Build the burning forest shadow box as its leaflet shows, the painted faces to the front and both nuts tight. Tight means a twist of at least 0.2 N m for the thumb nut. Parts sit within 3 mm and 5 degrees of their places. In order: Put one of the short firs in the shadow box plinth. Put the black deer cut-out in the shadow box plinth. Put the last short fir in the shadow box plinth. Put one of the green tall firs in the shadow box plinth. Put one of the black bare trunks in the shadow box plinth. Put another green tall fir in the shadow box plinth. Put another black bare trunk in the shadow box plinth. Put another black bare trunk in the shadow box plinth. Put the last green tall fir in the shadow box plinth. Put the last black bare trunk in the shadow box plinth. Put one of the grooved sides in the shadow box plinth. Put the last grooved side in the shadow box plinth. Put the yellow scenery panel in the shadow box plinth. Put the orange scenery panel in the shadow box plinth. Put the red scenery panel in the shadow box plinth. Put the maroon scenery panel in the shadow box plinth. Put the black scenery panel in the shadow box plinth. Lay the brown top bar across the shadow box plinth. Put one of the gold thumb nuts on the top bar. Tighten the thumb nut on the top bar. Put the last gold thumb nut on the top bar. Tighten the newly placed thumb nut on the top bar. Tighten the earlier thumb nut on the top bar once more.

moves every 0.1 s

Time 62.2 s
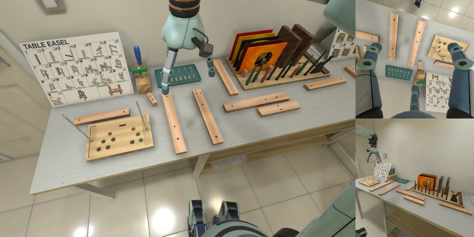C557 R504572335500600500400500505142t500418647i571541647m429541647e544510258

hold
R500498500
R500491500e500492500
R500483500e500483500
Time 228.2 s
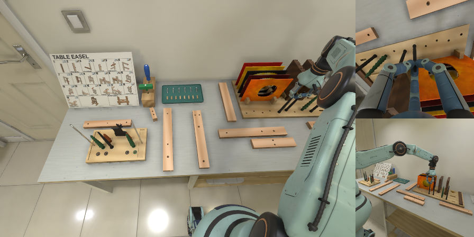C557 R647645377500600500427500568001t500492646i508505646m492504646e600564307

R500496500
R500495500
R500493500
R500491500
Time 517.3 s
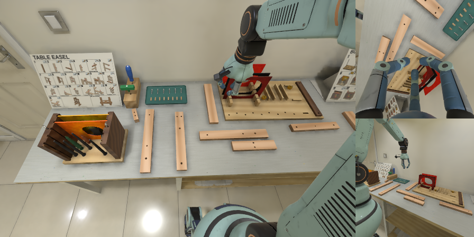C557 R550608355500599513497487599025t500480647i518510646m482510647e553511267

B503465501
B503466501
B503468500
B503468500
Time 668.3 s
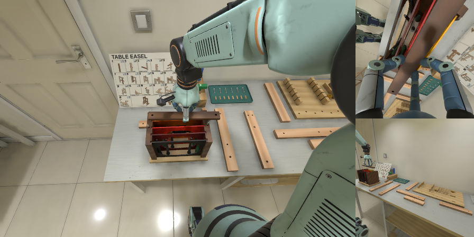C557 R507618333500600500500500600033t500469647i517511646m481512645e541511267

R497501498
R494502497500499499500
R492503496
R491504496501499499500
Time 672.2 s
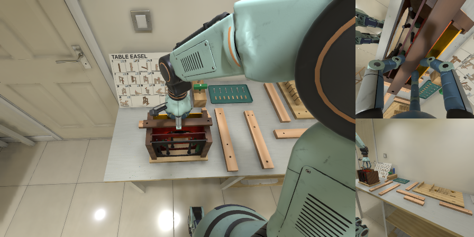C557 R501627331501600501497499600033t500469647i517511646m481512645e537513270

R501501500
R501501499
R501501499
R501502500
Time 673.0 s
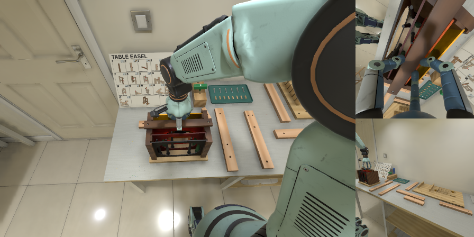C557 R502628331501600501497499600033t500469647i517511646m481512645e537513270

R499503500
R499503500
hold
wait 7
R501501500
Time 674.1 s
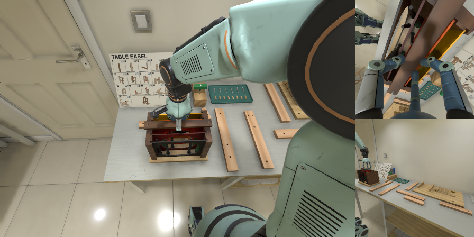C557 R501629331501600501497499600033t500469647i517511646m481512645e537514271

R501503499
R501504499
R501503500
R501503500
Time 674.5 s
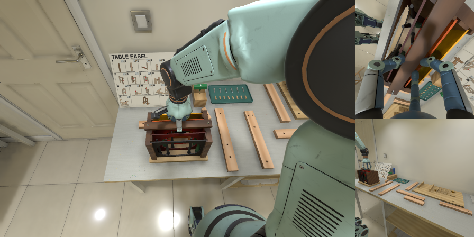C557 R502631330501600501497499600033t500469647i517511646m481512645e537514271

R501503500
R501503500
R501503500
R500502500
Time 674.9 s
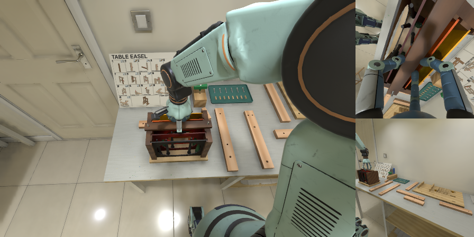C557 R502632330501600501497499600033t500469647i517511646m481512645e536514272

R500500500
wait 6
R501500500
hold
hold
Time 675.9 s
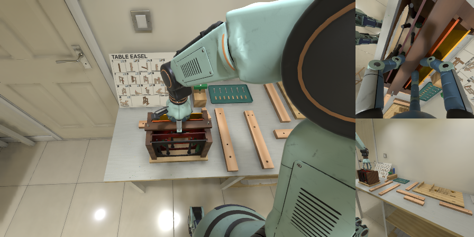C557 R502632330501600501497499600033t500469647i517512646m481512645e536514272

hold
Rt500511496i498495498m500496499
Rt500504499i500497500m499498500
Rt500499500i501500500m499500500
Rt500497500i503501500m497501500
Rt500496500i504502500m496502500
Ri503501500
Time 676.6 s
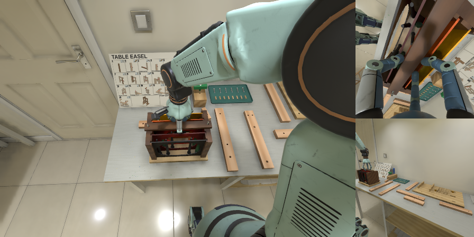C557 R502632330501600501497499600040t500465647i520513646m478514645e536514272

Rt500499500
Rt500503500i506502501m496501501
Ri507503501m496501501
R500496500m496501501
R500492500t500500499i504502500m497502500
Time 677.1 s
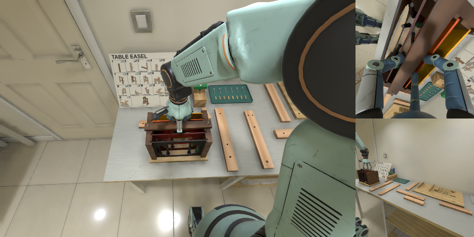C557 R502631330501600501497499600046t500467647i526516647m474515646e536514272

R500486501m497501500
R502481503t500497500i504502500m496502500
R506478507t500495500i506503500m494503500
R510479512
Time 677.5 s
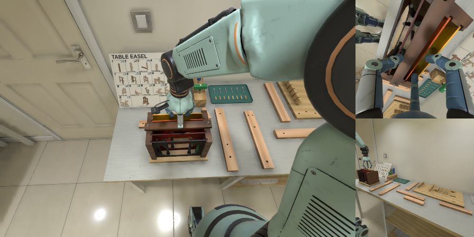C557 R503623332501600501497499600054t500464647i530518647m470517646e539512269

R513483515t500493500i507504500m493504500
R513485515t500496500i504502500m496502500
R511488511t500494500i505503500m495503500
R507492507i504502500m496502500
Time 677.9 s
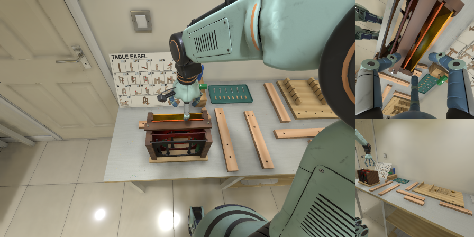C557 R508617337501600501497499600066t500459647i536521647m464520646e541512268

hold
R500499501
hold
R500500500
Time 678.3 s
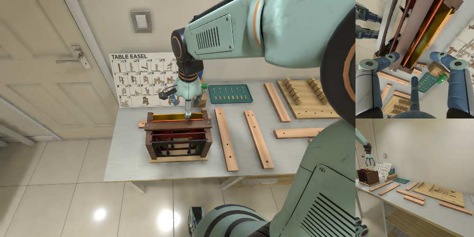C557 R509616338501600501497499600074t500455646i539523647m461522646e541512268

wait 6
Rt500496501i503502501m497502501
Rt500485503i513507503m487508503
Rt500475503i524513502m476514502
Rt500471500i527516499m473515500
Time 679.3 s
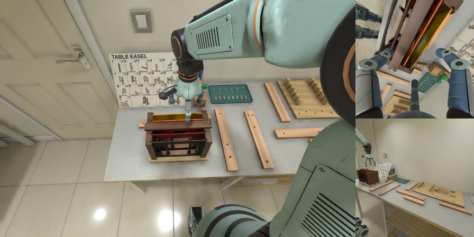C557 R509616338501600501497499600113t500436650i556532650m444532650e541512268

Rt500477497i520512497m480512497
hold
hold
hold
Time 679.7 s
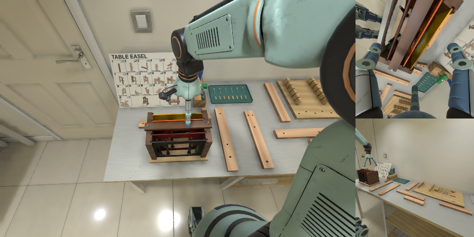C557 R509616338501600501497499600142t500419647i570541647m430541647e541512268

Rm499500500
hold
hold
B500498500
B500496500
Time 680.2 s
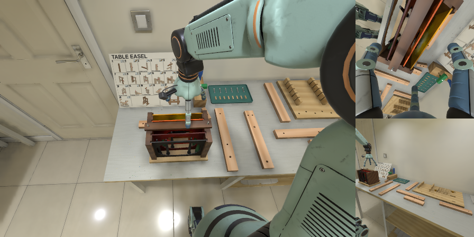C557 R509616338501600501497499600142t500418647i571541647m429541647e541512268

B500494500
B501492500
B501490500
B500489500
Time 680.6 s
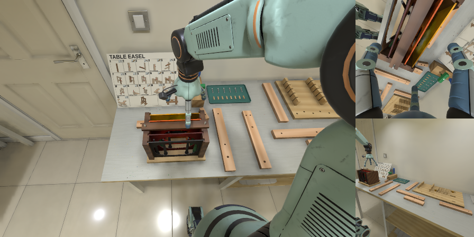C557 R509616338501600501497499600142t500418647i571541647m429541647e542512269

B500487500
B501485500
B501484500
B501482500
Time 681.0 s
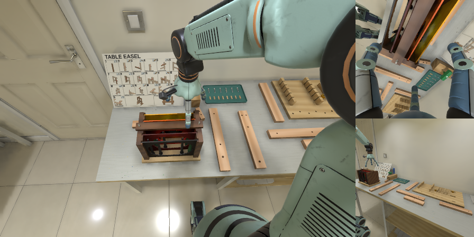C557 R509616338501600501497499600142t500418647i571541647m429541647e541512268

B501481500
B501479500
B501477501
B501476501
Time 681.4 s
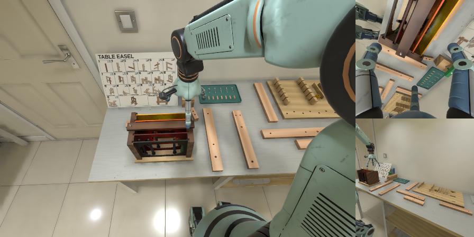C557 R509616338501600501497499600142t500418647i571541647m429541647e541512268

B501474500
B501473500
B502472500
B502470500
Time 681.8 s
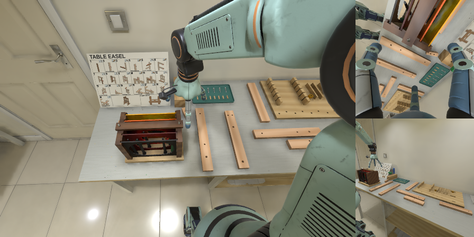C557 R509616339501600501497499600142t500418647i571541647m429541647e541512269

B502468500
B501467500
B501467500
B502466500
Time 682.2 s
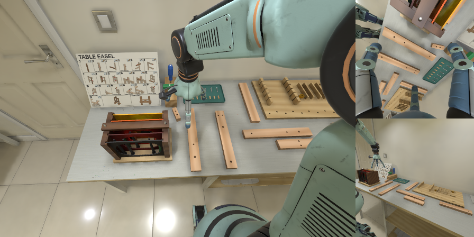C557 R509616338501600501497499600142t500418647i571541647m429541647e541512269

B502465501
B502464501
B502463500
B502462500
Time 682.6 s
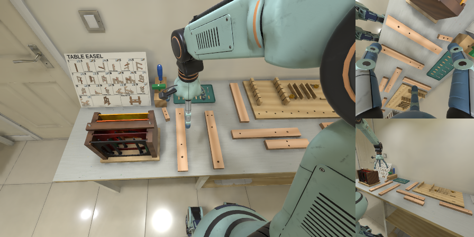C557 R509616338501600501497499600142t500418647i571541647m429541647e543512268

B501462500
B501462500
B502461500
B502460501
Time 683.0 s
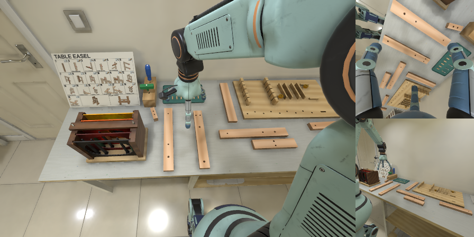C557 R509616339501600501497499600142t500418647i571541647m429541647e541512269

B502460501
B502459500
B502459500
B502459500
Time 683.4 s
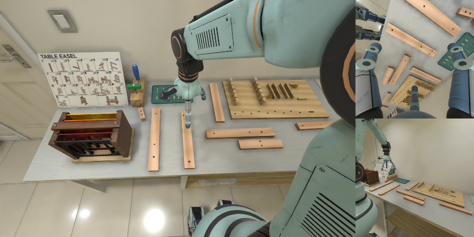C557 R509616338501600501497499600142t500418647i571541647m429541647e541512269

B502459500
B502459500
B502460500
B502459501
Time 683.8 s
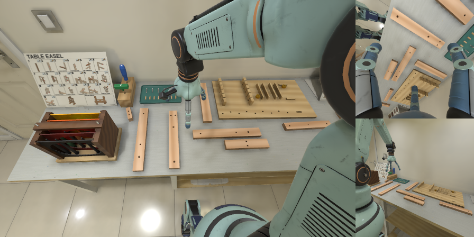C557 R509616338501600501497499600142t500418647i571541647m429541647e541512268

B502460501
B502460500
B502460500
B502461500
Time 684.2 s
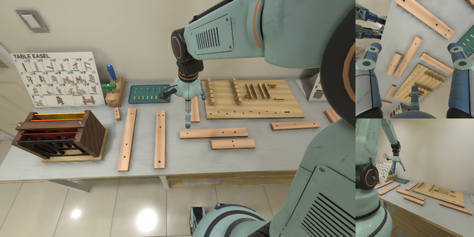C557 R509616338501600501497499600142t500418647i571541647m429541647e541512268

B502461500
B502463500
B502463501
B502464501
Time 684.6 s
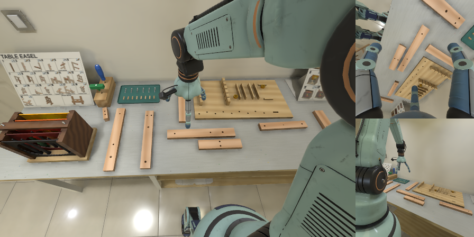C557 R509616338501600501497499600142t500418647i571541647m429541647e543512268

B501465500
B501466500
B502466500
B502467500
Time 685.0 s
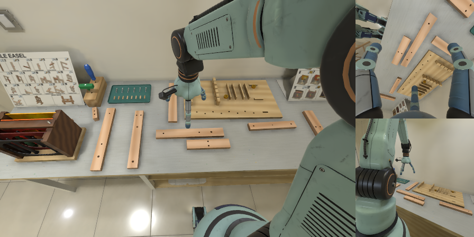C557 R509616339501600501497499600142t500418647i571541647m429541647e543512269

B502469500
B501471500
B501472500
B501473500
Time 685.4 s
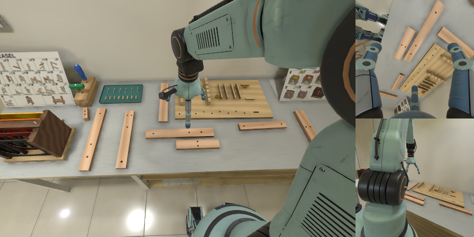C557 R509616338501600501497499600142t500418647i571541647m429541647e541512269

B501474501
B501475501
B501476500
B501478500
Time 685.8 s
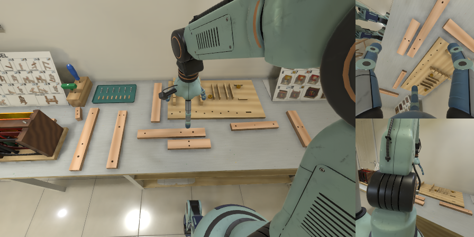C557 R509616338501600501497499600142t500418647i571541647m429541647e541512269

B501480500
B501482500
B501484500
B501485500
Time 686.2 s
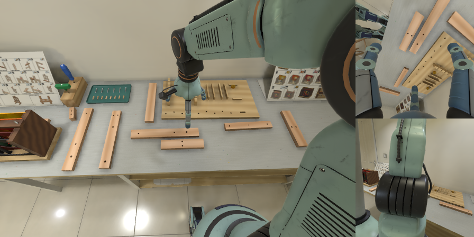C557 R509616338501600501497499600142t500418647i571541647m429541647e542512268

B501487500
B501489500
B500491500
B500492500
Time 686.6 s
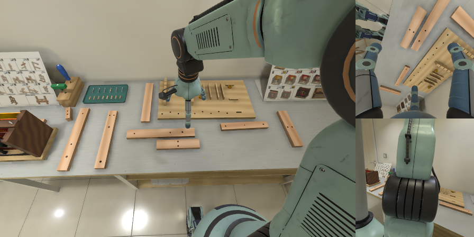C557 R509616338501600501497499600142t500418647i571541647m429541647e541512268

B500494500
B500496500
B500498500
hold
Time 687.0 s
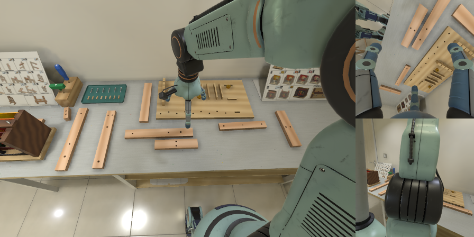C557 R509616338501600501497499600142t500418647i571541647m429541647e541512268

hold
hold
hold
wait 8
R502503504500502500500t500501500i499499500m501499500
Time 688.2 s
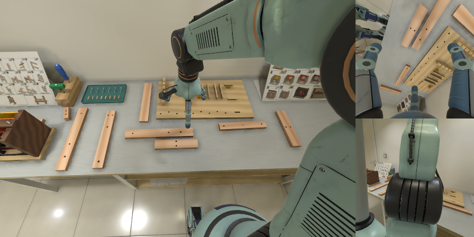C557 R509616338501600501497499600142t500418647i571541647m429541647e541512268

R504506509500504500500t500504500i497498500m504498500
R507510515500506500500t500504501i496497502m505497502
R509514521500508500500t500504500i497498500m503498500
R513518528500511500500t500504500i497498500m503498500
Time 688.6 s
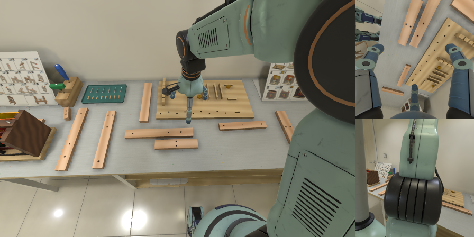C557 R513621346501600500508500600137t500423647i566538648m434538648e540515274

R516522532500514500500t500509500i493496499m507496499
R518524534500515501500t500501500i499499500m502499500
R518524536501515501500t500505501i494497502m507496502
R519524537501515500500t500506499i497499499m503499499
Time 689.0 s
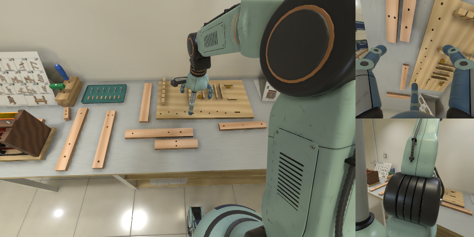C557 R521631361500600500531500595125t500429648i561535648m439535648e540523287

R519526538501515500500t500509499i492496499m508496499
R517526536501515500500t500508499i494497498m506497498
R515524533501515500500t500507500i492495499m509495499
R515522533501515500500t500506500i492495500m504498500
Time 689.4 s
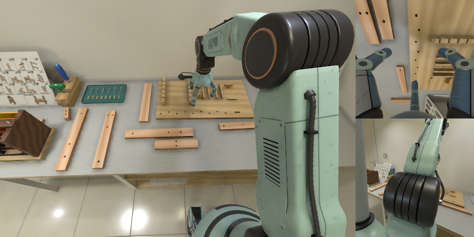C557 R528642376500600499551500586104t500439647i552530647m449530646e542535301

R516522535501516500500t500506500i492495500m508495500
R518525536501516500500t500506500i496497500m505497500
R518528534500514500500t500507500i496498500
R513531528501508500500t500499500i499499500
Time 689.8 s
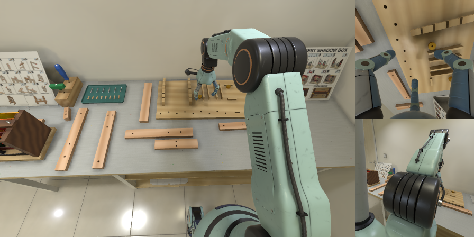C557 R536653391500600499569501573090t500447647i546527647m454527646e544550313

R508532522501503500500t500499500i493496500m506496500
R505531518t500501500i497499500m503498500
R504528514t500504500
R502522510t500505500
